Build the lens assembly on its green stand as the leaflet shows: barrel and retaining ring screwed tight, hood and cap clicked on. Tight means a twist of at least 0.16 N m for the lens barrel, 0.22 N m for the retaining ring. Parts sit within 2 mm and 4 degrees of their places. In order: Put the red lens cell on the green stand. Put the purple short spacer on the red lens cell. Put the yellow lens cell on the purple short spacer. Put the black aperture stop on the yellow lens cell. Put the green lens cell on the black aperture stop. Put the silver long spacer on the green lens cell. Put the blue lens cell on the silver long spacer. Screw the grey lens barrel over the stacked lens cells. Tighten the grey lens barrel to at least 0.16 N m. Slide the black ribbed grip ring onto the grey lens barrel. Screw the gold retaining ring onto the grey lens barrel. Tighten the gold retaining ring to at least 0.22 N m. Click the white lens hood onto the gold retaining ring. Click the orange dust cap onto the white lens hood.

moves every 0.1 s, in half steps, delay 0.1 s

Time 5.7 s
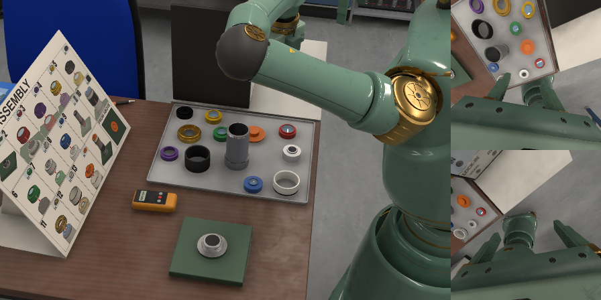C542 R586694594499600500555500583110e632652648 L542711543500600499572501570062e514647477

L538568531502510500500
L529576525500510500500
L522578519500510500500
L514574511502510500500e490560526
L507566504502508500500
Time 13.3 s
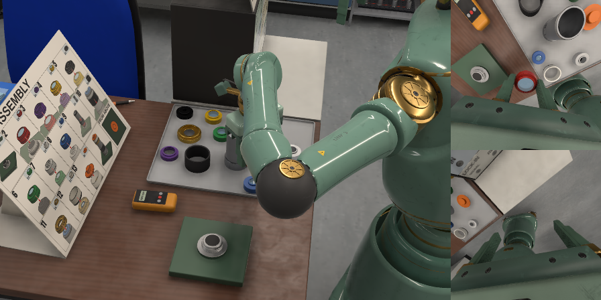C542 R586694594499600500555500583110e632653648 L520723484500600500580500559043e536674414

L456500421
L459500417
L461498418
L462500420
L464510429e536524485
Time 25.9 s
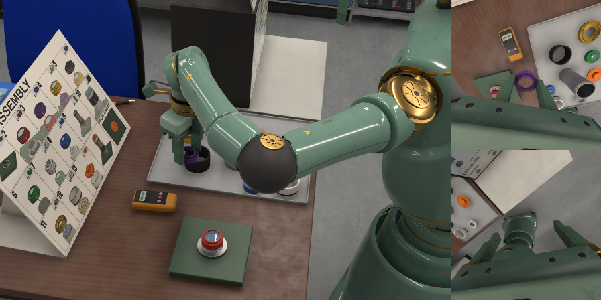C542 R586694594499600500555500583110e632652648 L492723487499600500564500577043e529669421

L532502409498522498500
L534502409498520498500
L536502410498518500500
L535504417498516500500e568544462
L530506431498512500500e557542472
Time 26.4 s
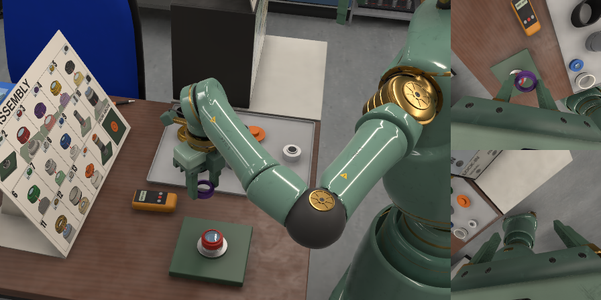C542 R586694594499600500555500583110e632652648 L501723463499600500578501563043e548681406

L518512455e538528484
L508514475e520514492
L502508490e507504497
hold
hold
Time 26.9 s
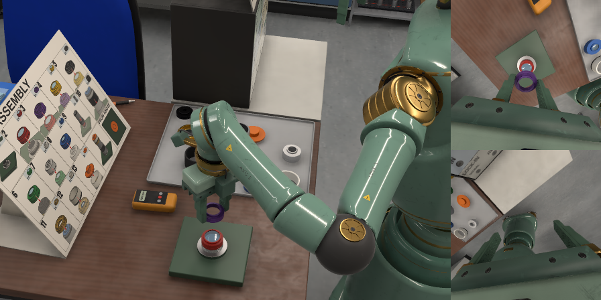C542 R586694594499600500555500583110e632652648 L504726454499600499580501560043e553685404

L502506500
L500512500
L500522500
L500532500
L502538500
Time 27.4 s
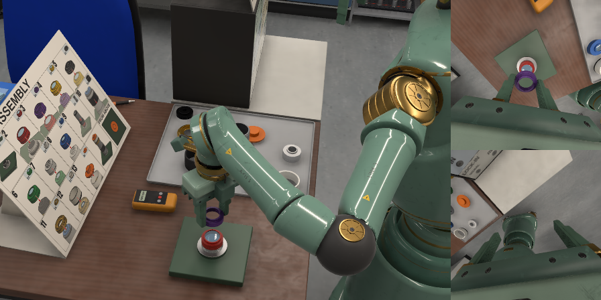C542 R586694594499600500555500583110e632652648 L504731454500600499580501560043e554685404

L502538500500500500500
L502536500e502512502
L500532500
L498524500
L500518500
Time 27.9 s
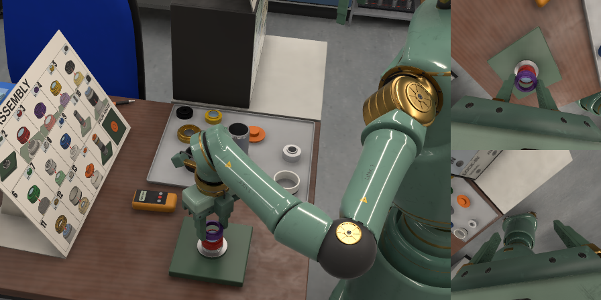C542 R586694594499600500555500583110e632652648 L504740454500600499580501560043e554687404

L500512500
L502508500e498490500
hold
hold
hold
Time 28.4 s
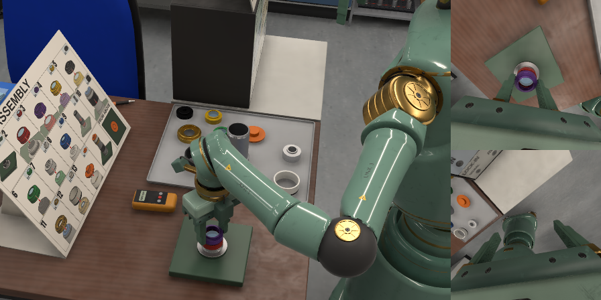C542 R586694594499600500555500583110e632652648 L504742455500600499580501560043e554686404

hold
L502500500
L502500502
L502502502
L502504500
hold
L502502500
L502502500
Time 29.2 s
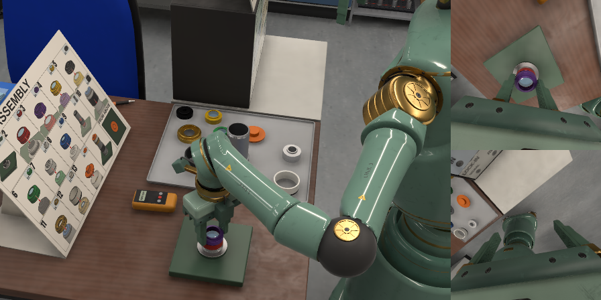C542 R586694594499600500555500583110e632652648 L504743455500600499580501560043e554686404

L502502500
L502502500
L502504500
L500506500
L500500500
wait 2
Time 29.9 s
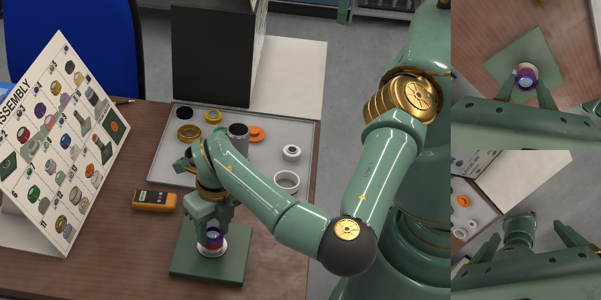C542 R586694594499600500555500583110e632652648 L504743455500600499580501560043e554686404

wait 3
L502500498
hold
L500502498
hold
hold
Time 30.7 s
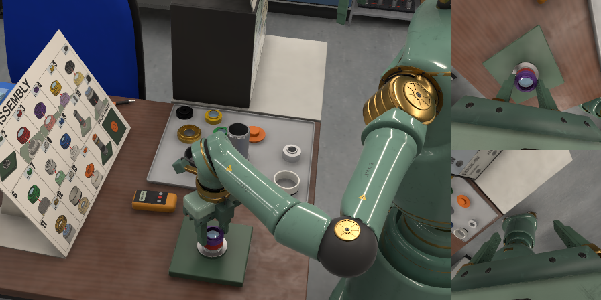C542 R586694594499600500555500583110e632652648 L504743455499600499580501560043e554686403

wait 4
L500504498
hold
hold
hold
L500502500
hold
hold
L498500500
hold
hold
L500502500
L500502502
hold
L500500500
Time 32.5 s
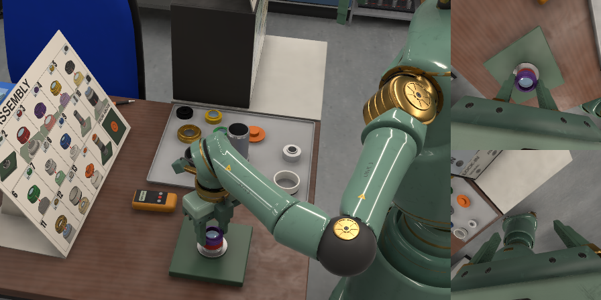C542 R586694594499600500555500583110e632652648 L504743455500600499580501560043e554686404

hold
hold
hold
hold
L500502502
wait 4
L500504500
hold
L500506500
hold
hold
L502506498
L500506500
L500504500
L500504498
L498504500
L500506502
L502506502
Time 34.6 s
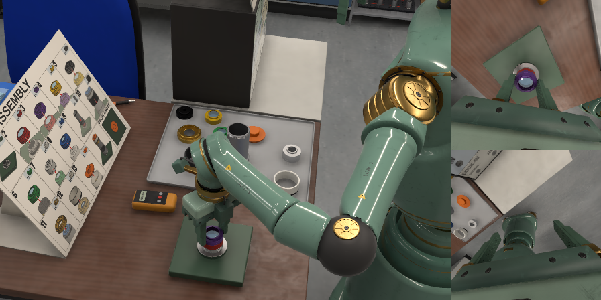C542 R586694594499600500555500583110e632652648 L504743455499600499580501560043e554685404

L502504500
hold
hold
L504506499
L503504497
L501504496
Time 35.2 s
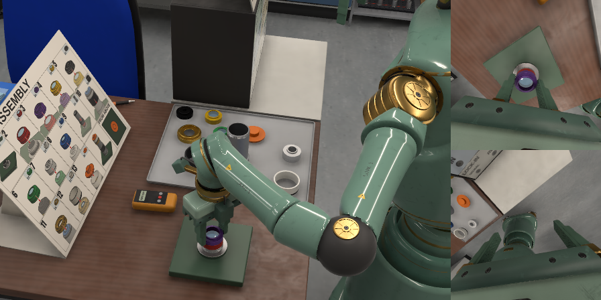C542 R586694594499600500555500583110e632652648 L504743455499600499580501560043e554686403

L499506496
L498506498
L497506497
hold
L496504499
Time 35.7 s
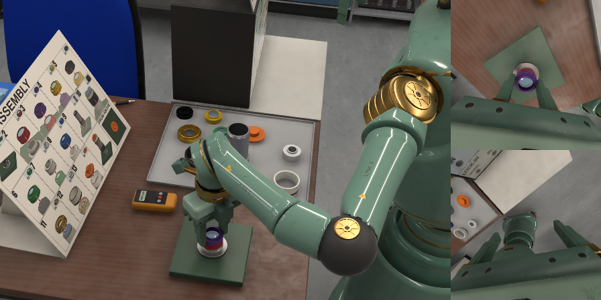C542 R586694594499600500555500583110e632652648 L504743455500600499580501560043e554685404

L498504500
L500506500
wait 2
L500504500
hold
L497504503
L497506505
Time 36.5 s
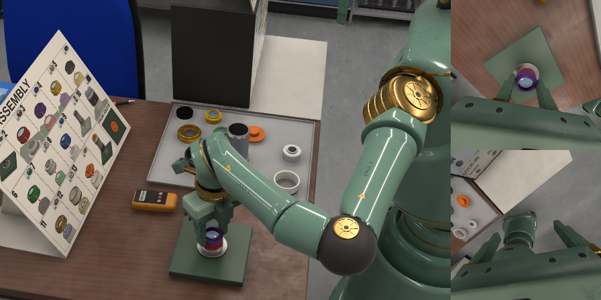C542 R586694594499600500555500583110e632652648 L504744455500600499580501560043e554685404

L500504502
L502504498
hold
L502506498500498500500
hold
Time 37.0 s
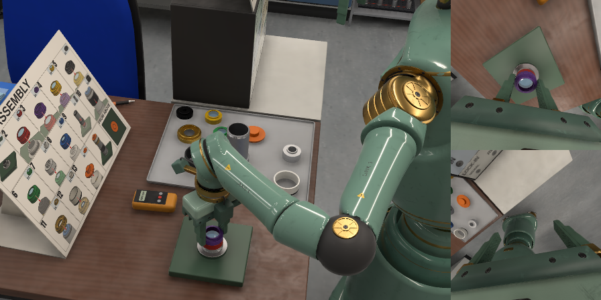C542 R586694594499600500555500583110e632652648 L504744455499600499580501560043e554685404

hold
L502508498
L502506498
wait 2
L502506500
L504506501
L506506501
hold
L506506501
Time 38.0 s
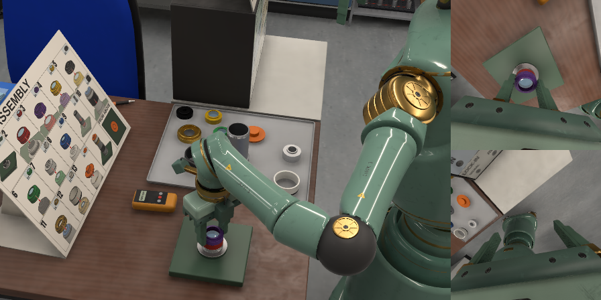C542 R586694594499600500555500583110e632652648 L504744455499600499579501561043e554685404

L508504500
L509506498
hold
L509506498
L509506496
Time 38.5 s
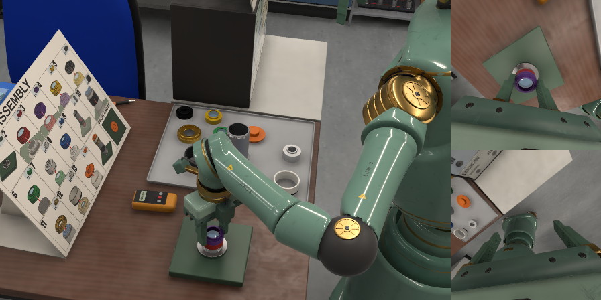C542 R586694594499600500555500583110e632652648 L504744455498600499579502561043e555685403

L508506493
hold
L505506495
L503506497
L501506496
